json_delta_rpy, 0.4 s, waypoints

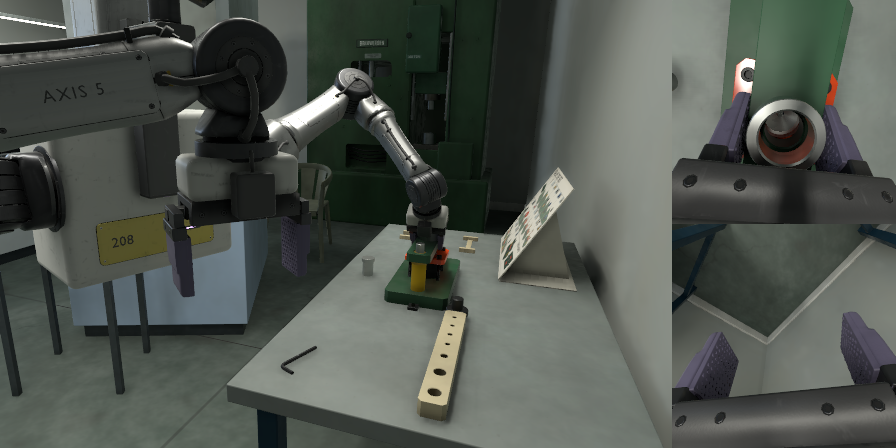R 503 -127 1138, 0 0 -100, 30 96 0, 94. L 231 642 941, -19 45 -87, 92 39 0, 56. Base. Camera 842 -364 1288, -66 71 -26, 73 68 1

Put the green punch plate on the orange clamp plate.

{"right": {"position": {"x": 0.4, "y": 1.8, "z": 0.5}, "rotation": {"roll": 0.1, "pitch": 0.0, "yaw": 0.0}}, "left": {"position": {"x": 0.9, "y": 2.8, "z": 0.9}, "rotation": {"roll": 0.0, "pitch": -0.1, "yaw": 0.0}, "grip": 0.72}}
